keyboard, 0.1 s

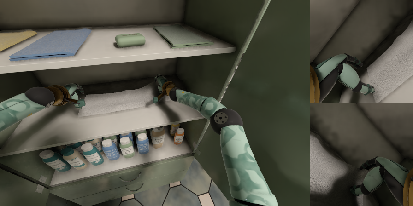R 18 374 552, -19 78 60, -23 -63 74, 52, tips 13 8 104, 18 72 105, 3 73 106. L -313 328 383, -8 94 33, 21 34 -92, 62, tips 13 -2 104, 18 -76 106, 3 -77 106. Camera 1332, 0 67 74, 100 0 0

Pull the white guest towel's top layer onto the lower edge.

R> a1 r2 w1 z17
